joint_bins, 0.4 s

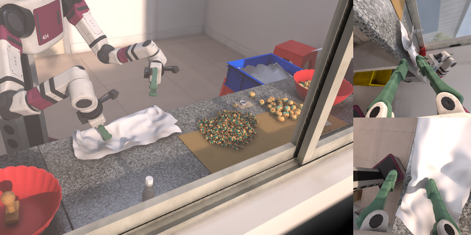R joints 27 48 100 85 -108 -10, 451 -307 784, 1 52 -86, 65 -65 -39, 69. L joints 38 -4 81 69 -73 34, 554 -65 816, 21 -96 -18, 6 -17 98, 19. Torso joints 595. Camera 845 -1125 1433, -15 82 -56, 97 23 8

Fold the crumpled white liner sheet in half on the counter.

128 128 128 128 128 128 176 170 102 88 81 117 138 0 128
